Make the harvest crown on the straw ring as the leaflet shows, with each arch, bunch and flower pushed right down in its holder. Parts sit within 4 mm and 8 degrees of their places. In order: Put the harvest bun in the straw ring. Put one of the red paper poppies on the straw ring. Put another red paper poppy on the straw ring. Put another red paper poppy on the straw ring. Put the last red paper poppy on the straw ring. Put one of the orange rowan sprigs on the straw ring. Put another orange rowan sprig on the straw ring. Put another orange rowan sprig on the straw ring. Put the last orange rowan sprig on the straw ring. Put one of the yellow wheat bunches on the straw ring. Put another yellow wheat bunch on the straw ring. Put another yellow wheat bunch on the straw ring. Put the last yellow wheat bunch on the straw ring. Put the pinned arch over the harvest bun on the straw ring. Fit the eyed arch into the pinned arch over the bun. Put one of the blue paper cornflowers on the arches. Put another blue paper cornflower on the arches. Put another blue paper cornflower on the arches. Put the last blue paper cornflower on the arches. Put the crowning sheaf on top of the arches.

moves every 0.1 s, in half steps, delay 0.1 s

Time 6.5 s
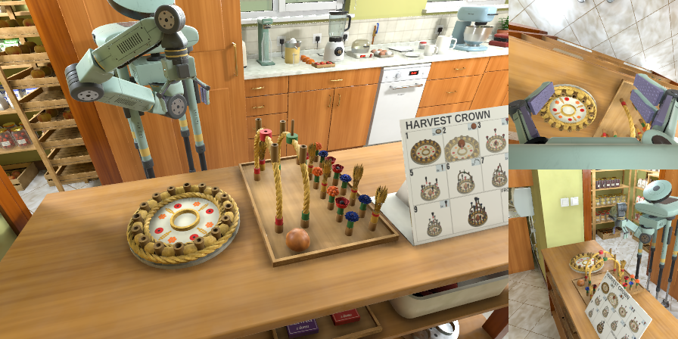C532 R443577460500600500586500551120e363557470

hold
R500494500
R500480500e500482500
R500464500e500464500
R500454500e500456500
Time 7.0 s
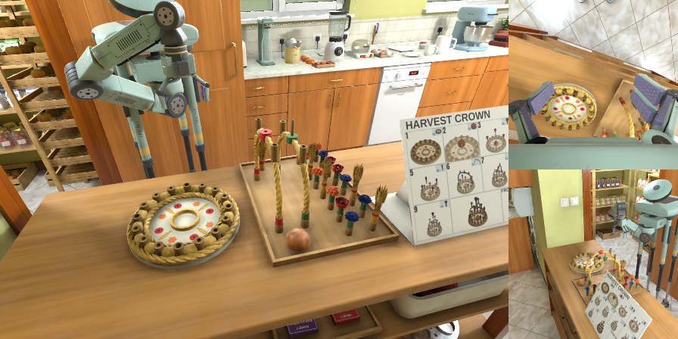C532 R443573460500600500586500551120e363556470

R500452500e503456501
R500456500e503458501
R500464500e498462501
R500480500e495472498
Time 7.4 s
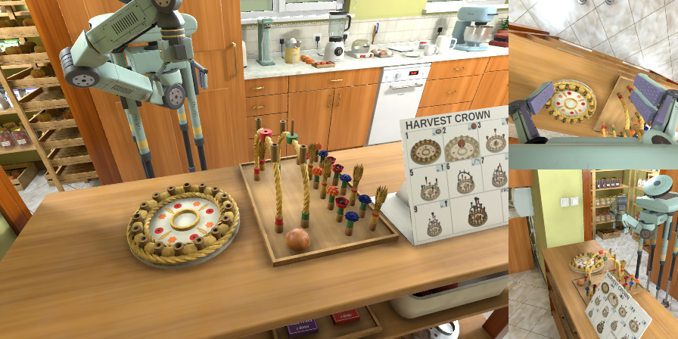C532 R443563460500600500586500551120e364546470

hold
hold
hold
hold
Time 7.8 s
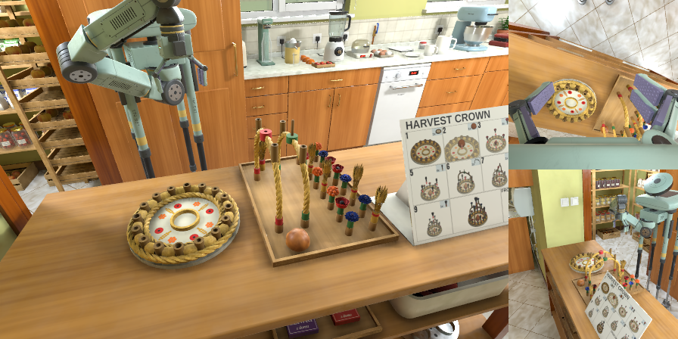C532 R443562460500600500586500551120e363542470

hold
hold
B501502499
B502505499
B504507499
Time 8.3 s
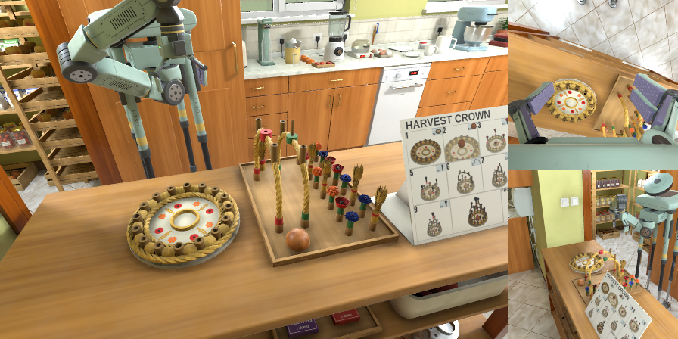C532 R443561460500600500586500551120e363542470

B505510498
B506512497
B507514496
B508516496
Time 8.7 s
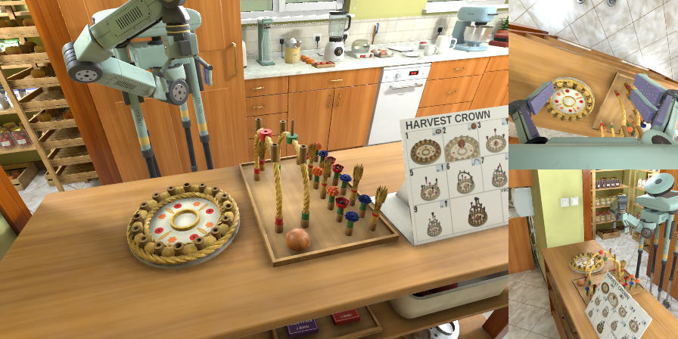C532 R447561460500600500586500550120e367542470

B509519495
B511521495
B512522495
B513525494
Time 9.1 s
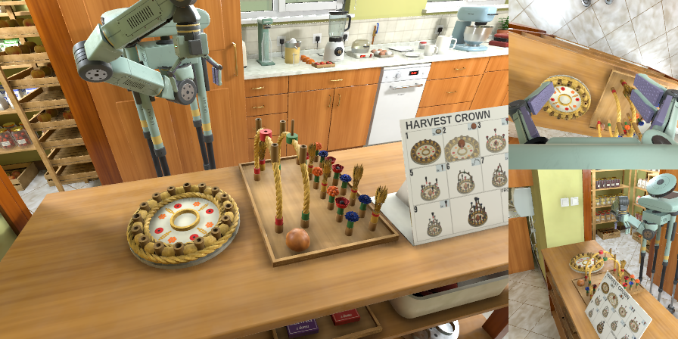C532 R455561460500600500587500549120e375542471

B513527493
B514529493
B516531493
B517533492
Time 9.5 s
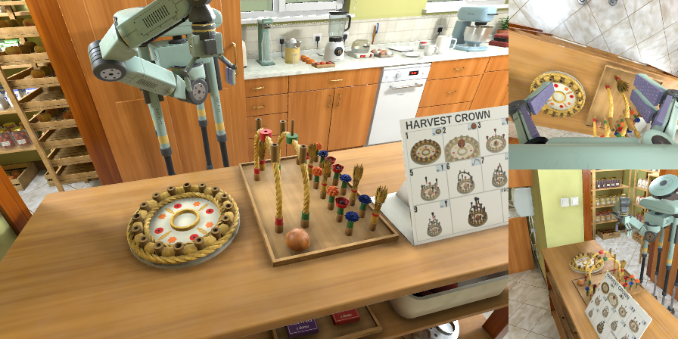C532 R466561459500600500588500547120e386542472

B517534492
B518535491
B519537491
B520538490
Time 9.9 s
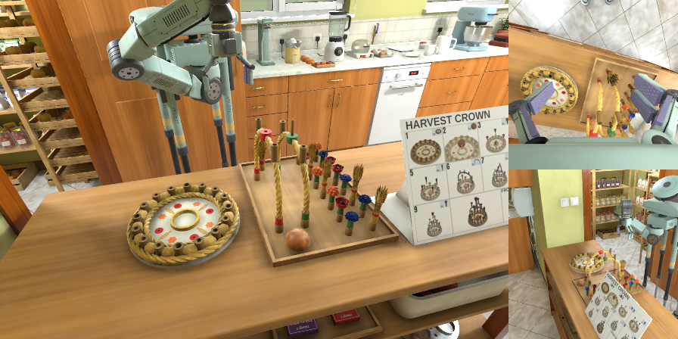C532 R480561458500600500589500545120e399542473

B520539490
B520541490
B521543490
B522542490
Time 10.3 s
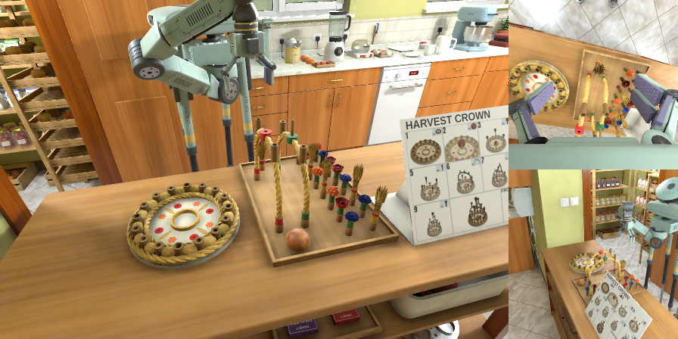C532 R496561456500600500591500542120e416542473

B523543489
B523543489
B522545489
B523546489
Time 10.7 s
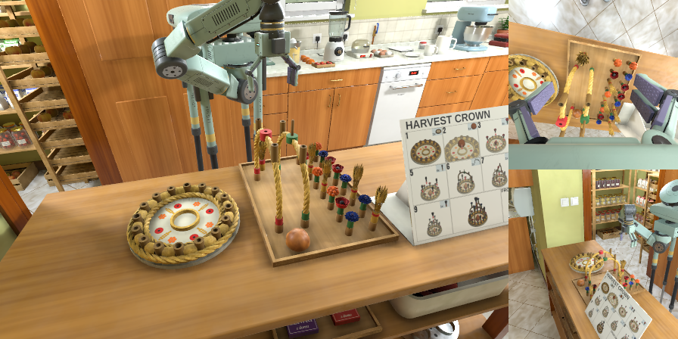C532 R513561453500600500592500539120e433542473

B523544489
B523545489
B523546489
B523545490
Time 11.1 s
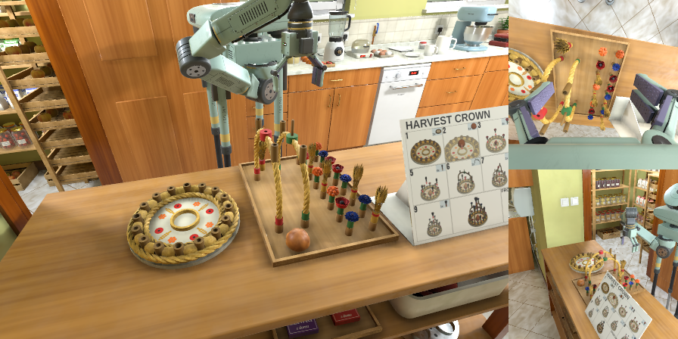C532 R531562449500600500593500536120e452542472

B523544489
B522543489
B522544489
B522543490
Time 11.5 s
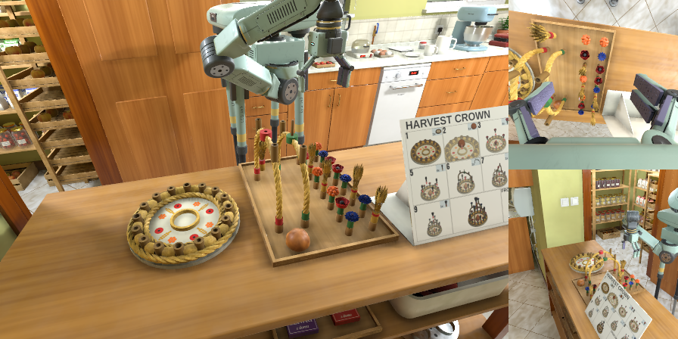C532 R548561445500600500595500533120e470542471

B522542490
B522542490
B521541490
B520539490
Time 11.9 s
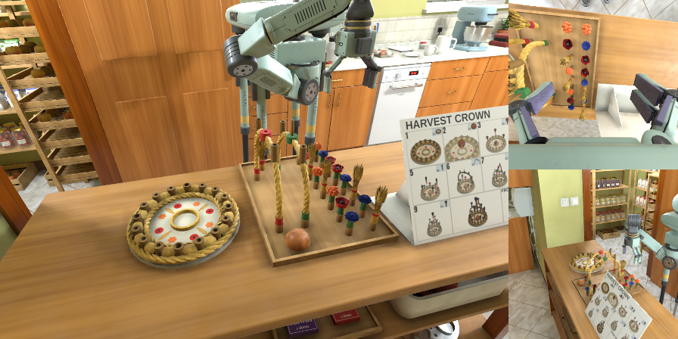C532 R565562441500600500596500530120e488542469

B519537490
B518537491
B517535492
B517534492
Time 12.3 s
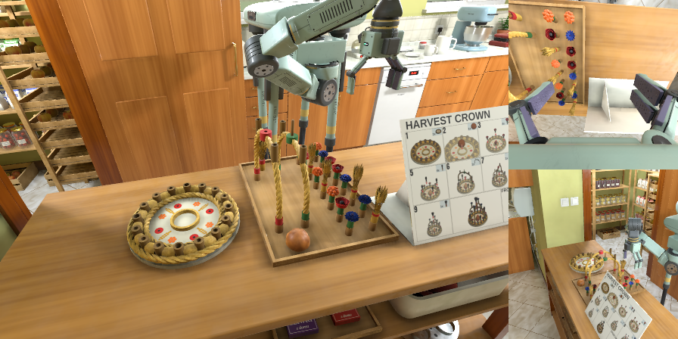C532 R579562437500600500596500527120e503542467

B517532492
B516530493
B515529493
B513526493
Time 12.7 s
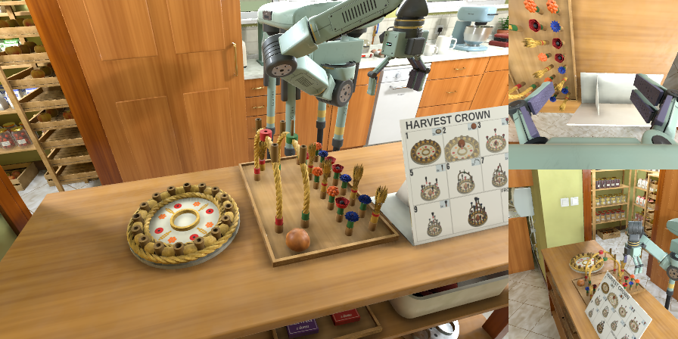C532 R591562433500600500597500525120e516542465

B512524494
B511522495
B510521495
B509518495
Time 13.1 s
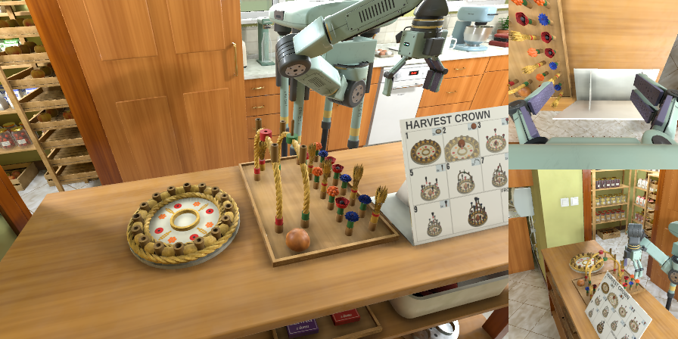C532 R600561430500600500597500523120e526542463

B508516496
B507514497
B506511497
B504508498
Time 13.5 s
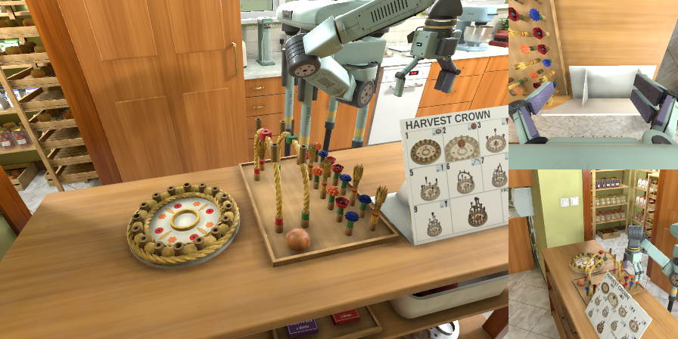C532 R606562428500600500598500522120e533542462

B503507499
hold
B501502499
hold
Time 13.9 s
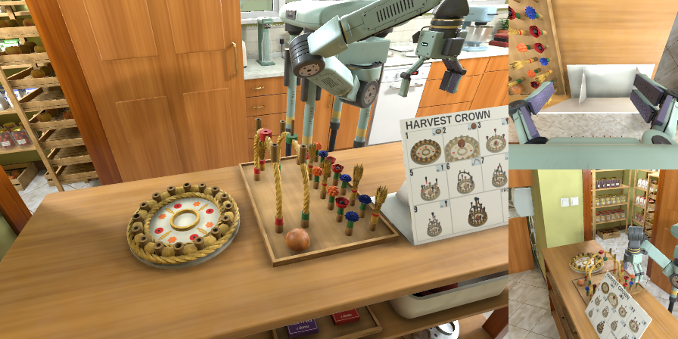C532 R608562427500600500598500521120e536542461

hold
hold
hold
hold
R503498492500516500500
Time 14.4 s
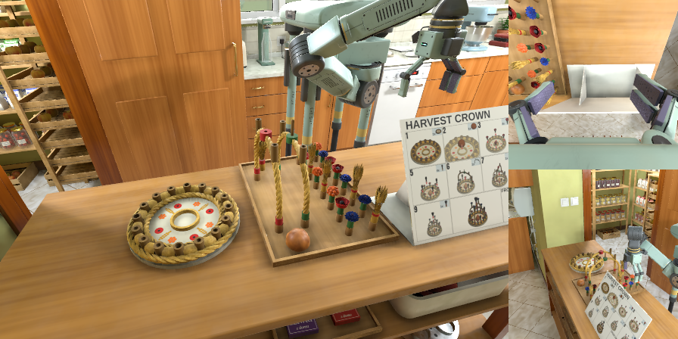C532 R608561427500600500598500521120e536542461

R504494486500532500500
R505492484500536500500
R505492484500536500500
R505494484500536500500
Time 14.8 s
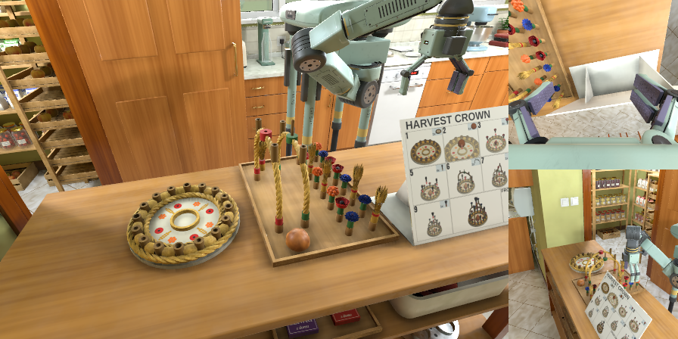C532 R609560424500600500600500499120e537539463

R508492485500536500500
R508492485500536500500e514472513
R508492485500536500500e513486500
R509492484498538501500e513500486
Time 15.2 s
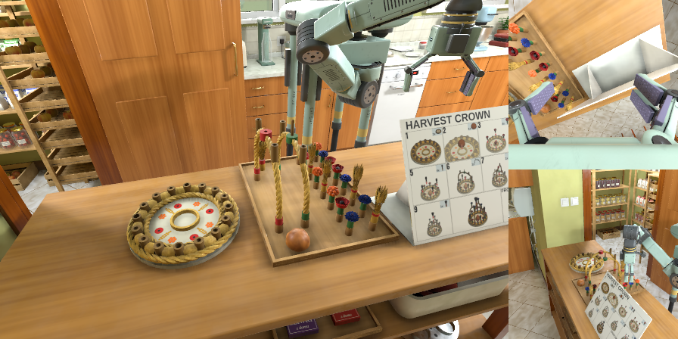C532 R610559421500600501596500471120e540534465

R509494484497536499500
R509498484500536500500e509506484
R509500484500536500500e511508478
R511502483500536500500
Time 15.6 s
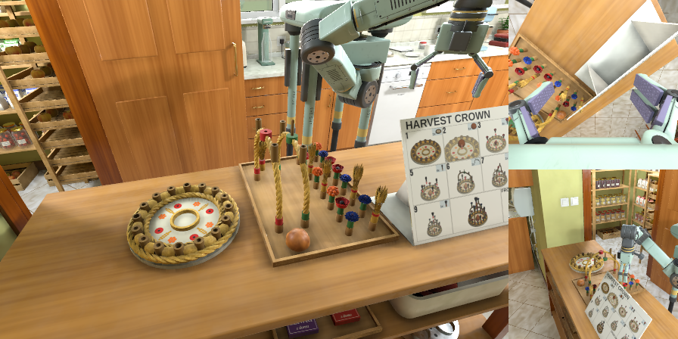C532 R613557417500600500583500445120e543534462

R509500484500536500500e512498489
R510498485500536500500e513508482
R512500485500536500500
R514500484498536501500e514496493
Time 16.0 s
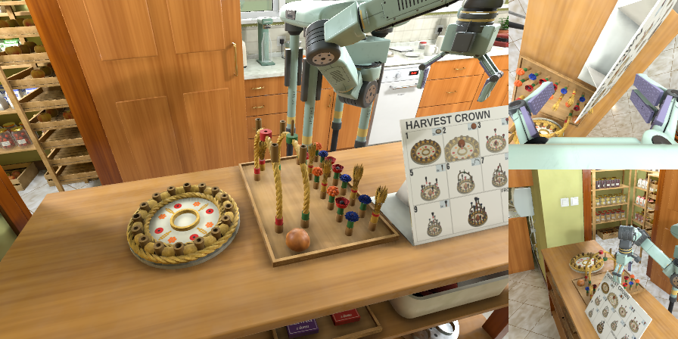C532 R615558413500600501565501424120e546534458

R512500485498536501500e512508480
R511502483499536498500
R514502484499534498500
R512500485500536500500
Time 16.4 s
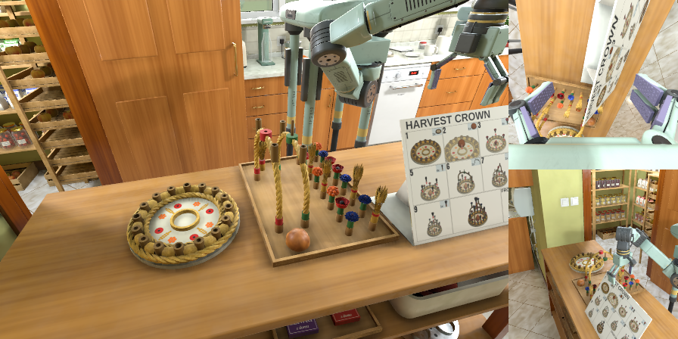C532 R618558409500600500541500409120e549534455

R511500483500536500500e517494493
R510502481500536500500e515502490
R511502483500536500500e514502488
R511500483498536501500e512502489
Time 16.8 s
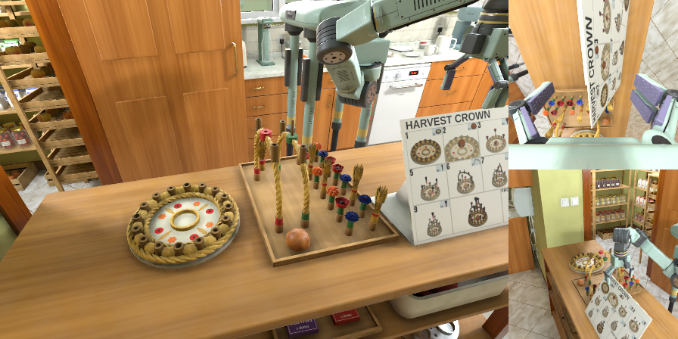C532 R620558406500600501514501401120e553533454

R511500483498536501500
R510500481500536500500e515502490
R511500483499536498500e513506486
R511502483499536498500
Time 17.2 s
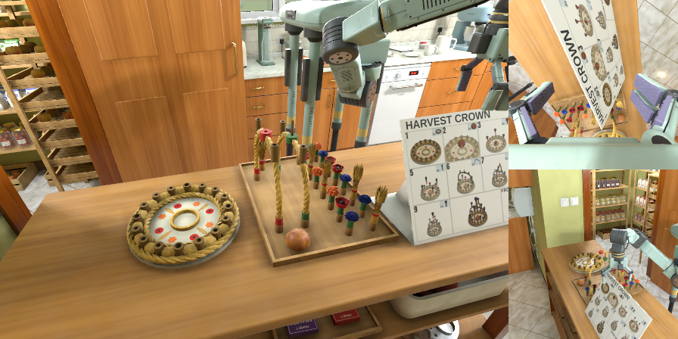C532 R623558402500600500486500401120e556532452

R511500483500536500500e515500490
R512500485500536500500e518504486
R512502485500536500500
R511500483498538501500e516502492
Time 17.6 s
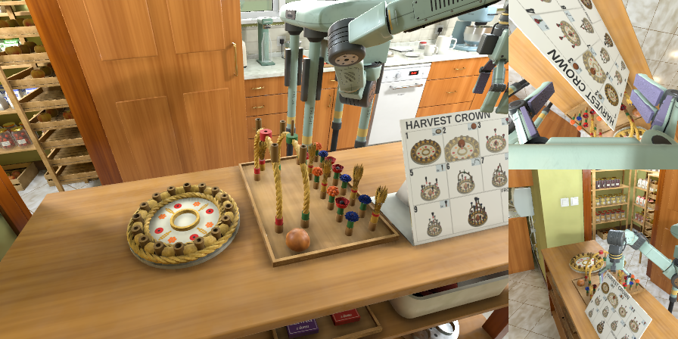C532 R625558398500600501458501409120e559533449

R509498482498536501500
R510502481500536500500e515504490
R511502483500536500500
R512502485500536500500e517502489
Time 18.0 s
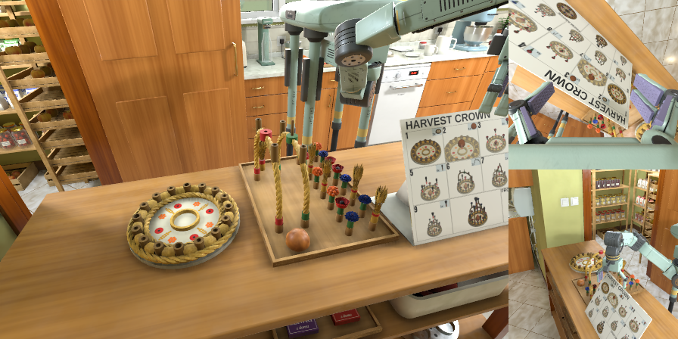C532 R628558394500600501434500425120e563533447

R512500485500536500500
R513502482500536500500e518504491
R511506483500534500500
R517526484507532505500
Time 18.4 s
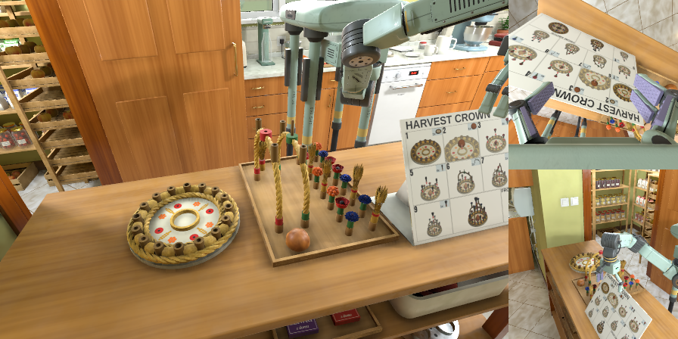C532 R630559390500600501416501446120e568533445

R519548485514528509500
R524562485521524509500
R522568486525524509500
R525568487525524509500e553534467
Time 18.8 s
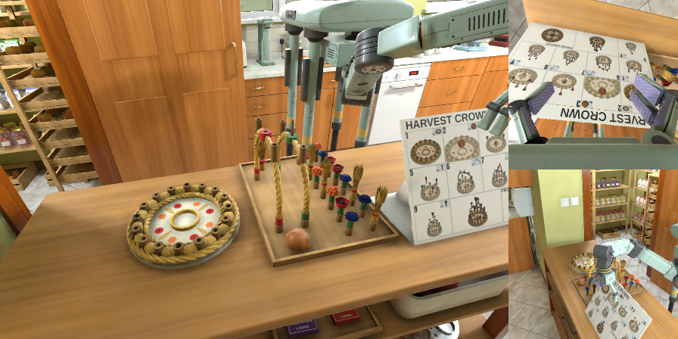C532 R635569387495599514406500465120e575537440

R525562487523522508500e551522477
R516538492514514504500
hold
R498500501500500500500
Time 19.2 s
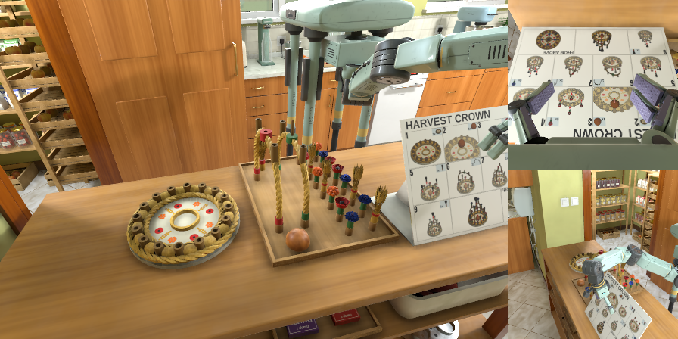C532 R639580385493596529403500478120e585543434

hold
R497496499497500499500
R478474498489500497500
R456450498479500495500
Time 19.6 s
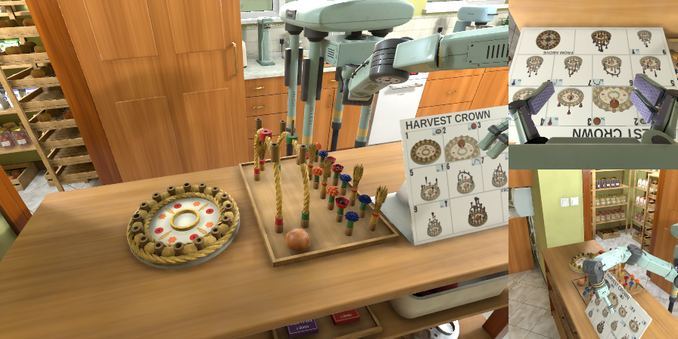C532 R638579385494596527403500478120e585543434

R446438497475500495500
R444438496477500494500e441470538
R436450498481500494500e439488530
R425460499485500497500
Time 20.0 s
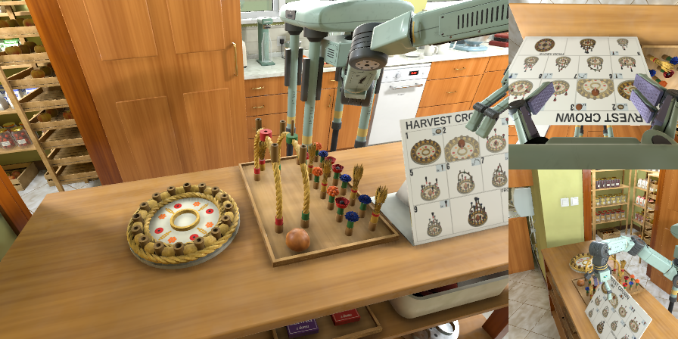C532 R626566384498600510403500478120e573535442

R420466499487500498500e441496529
R430470501490500498500
R454484499495500498500
hold
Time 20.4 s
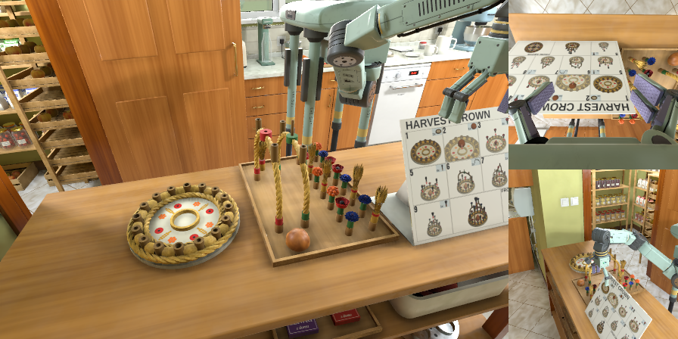C532 R610559384500600500402500478120e560534449

R500500500
R502500499
hold
B500498500
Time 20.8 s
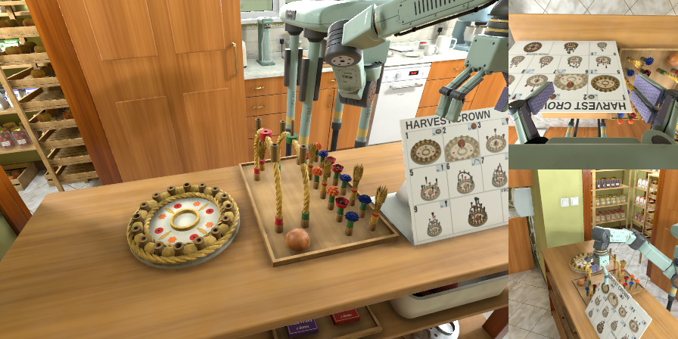C532 R609559384500600500403500478120e558534449

B499494500
B498490500
B497486500
B496483501
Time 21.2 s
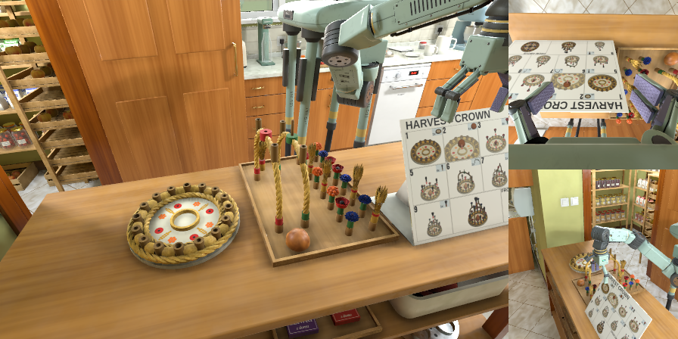C532 R606559384500600500403500478120e556534449

B496479501
B495475500
B494472500
B494469501
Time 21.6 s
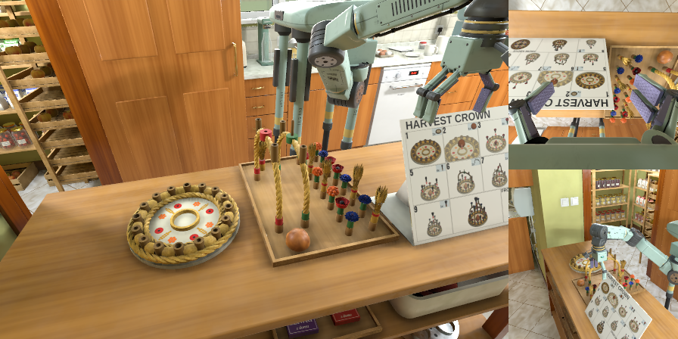C532 R596559384500600500403500477120e547534449

B494466501
B493464501
B492463501
B492461501
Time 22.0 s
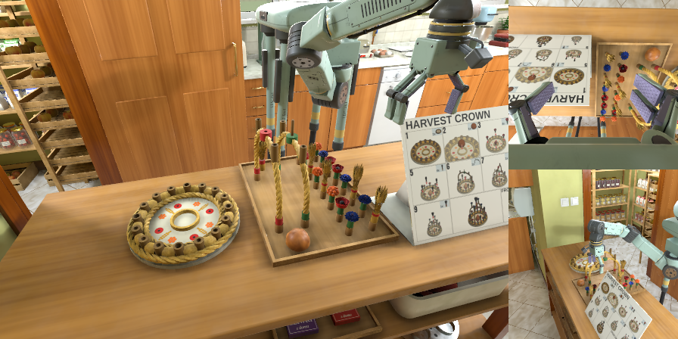C532 R581559383500600500403500477120e532534449

B492459501
B492457501
B491456501
B491457500
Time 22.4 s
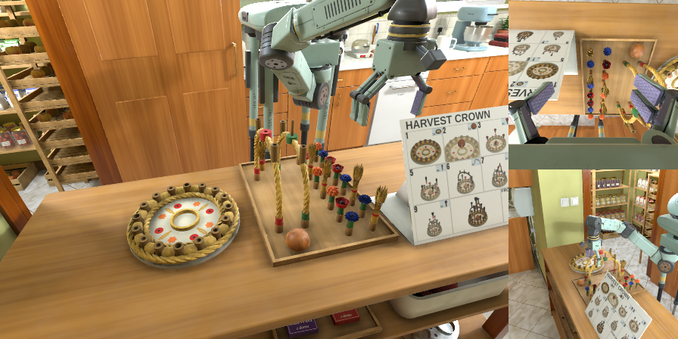C532 R563559383500600500403500477120e514534448

B491456501
B491457501
B492458501
B492459501
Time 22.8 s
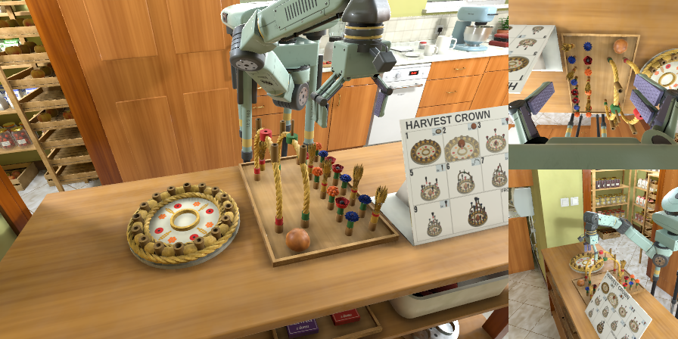C532 R544559383500600500403500477120e495534448

B492460501
B492462500
B493465500
B494467501
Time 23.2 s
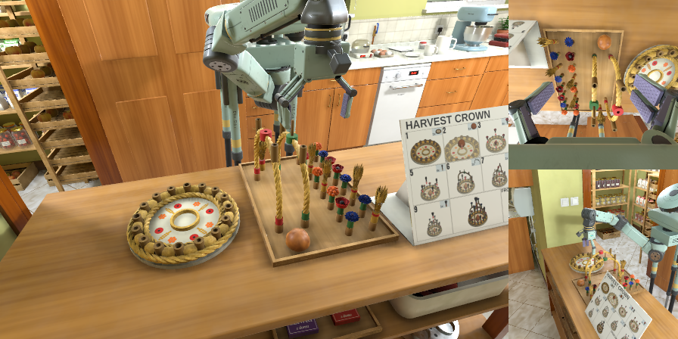C532 R527559383500600500403500476120e477534447

B494470501
B494472501
B495476500
B496480500
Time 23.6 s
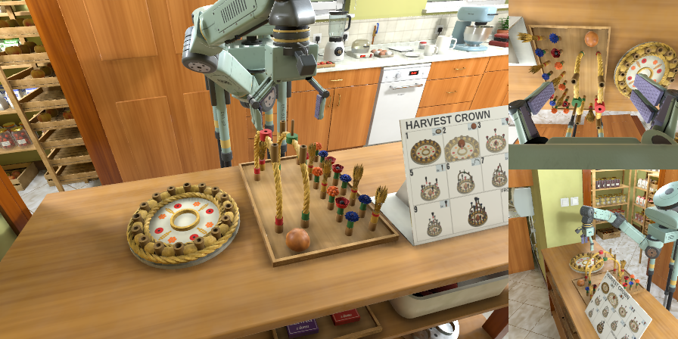C532 R514559382500600500403500476120e463534447

B497484500
B498488501
B498492501
B499495500
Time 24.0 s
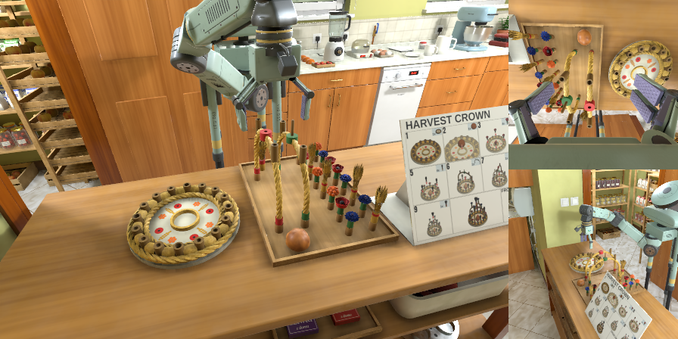C532 R507559382500600500403500476120e456534446

hold
hold
hold
hold
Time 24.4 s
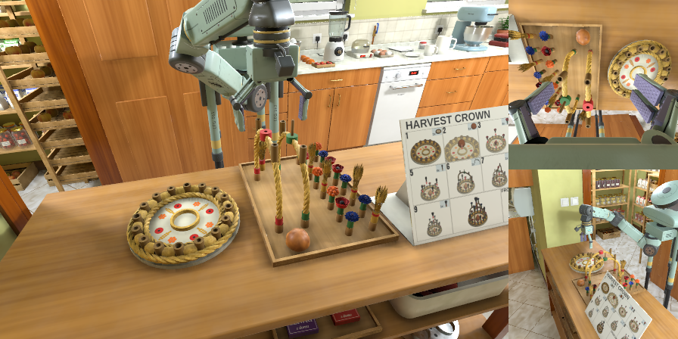C532 R507559382500600500403500476120e454534446

hold
R517510473503500501495
R537522446503502501489
R547530439503502501500
R544534443503502501487
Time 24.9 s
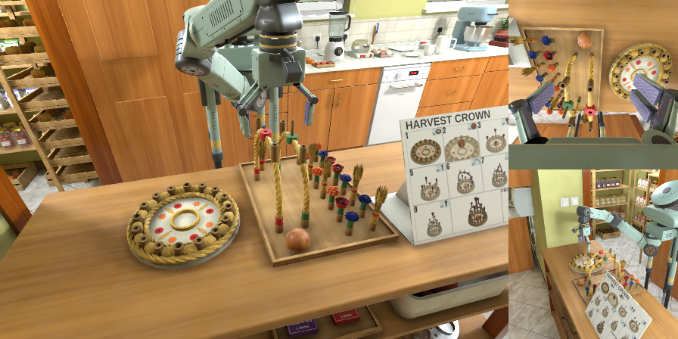C532 R510561376500600502403500477116e461535442

R533546455504500503500
R523558470506500503493
R519568476508500503500
R516572478508500503490
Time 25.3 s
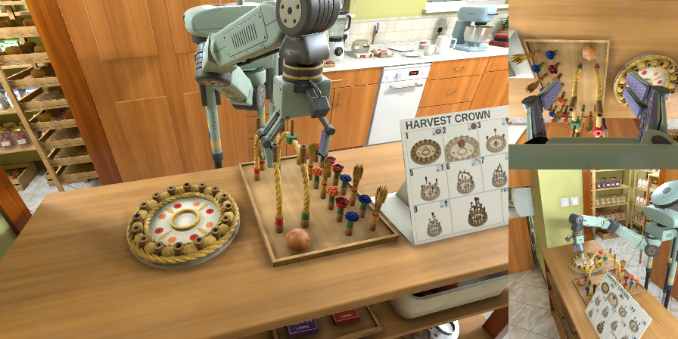C532 R518571367498600507403500477100e473542434

R513572482510500502500
R512574485510500502493
R509568491505500502500
R505562497503500501495
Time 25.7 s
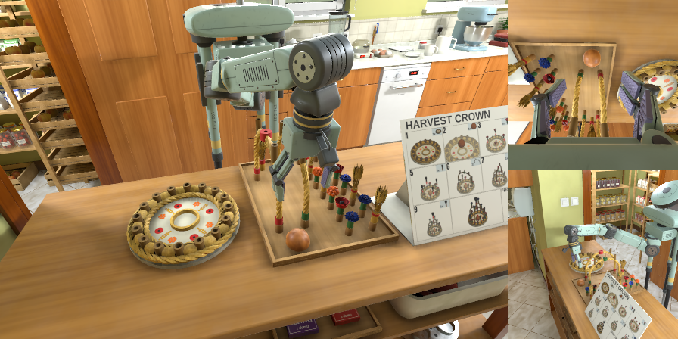C532 R521587362497599515403500477087e478551428

R503556501503500501500
R501554502
R500534500
R500510500
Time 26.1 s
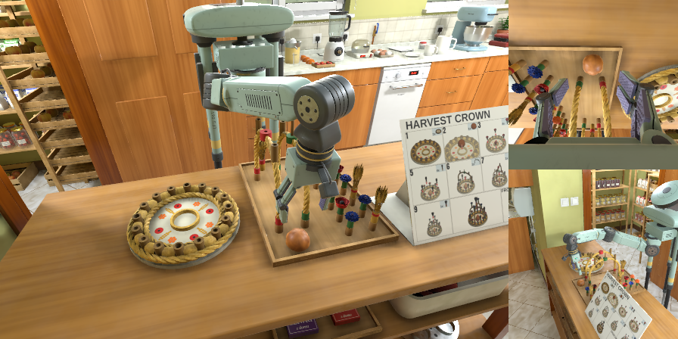C532 R522601362496599517403500477082e476557427

hold
hold
hold
Re507482505
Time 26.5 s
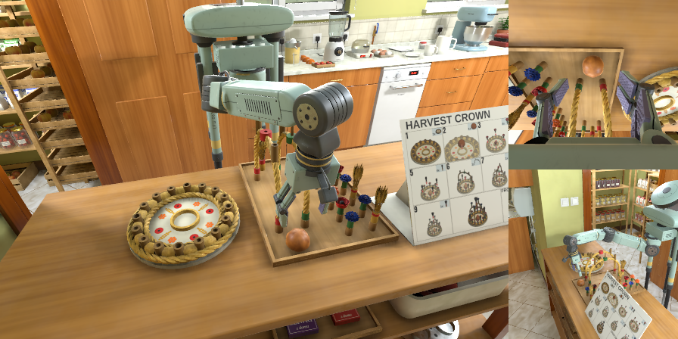C532 R522602362496599517403500477082e475557426

Re510466511
Re513462511
Re515462512
Re517464511
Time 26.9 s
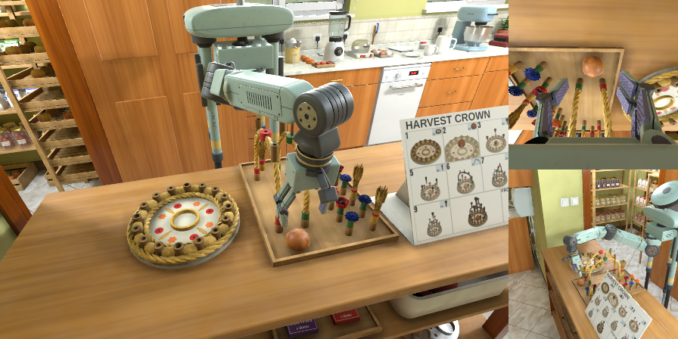C532 R522602362496599517403500477082e477551428

Re517466511
R500500500e520466512
Re524470512
Re523474510
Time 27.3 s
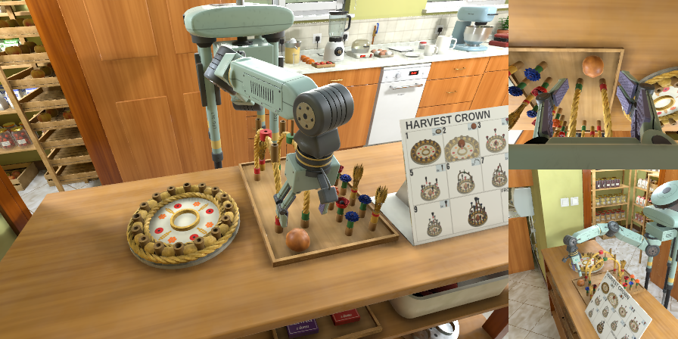C532 R522602362496599517403500477082e481544431

hold
hold
hold
R499524503
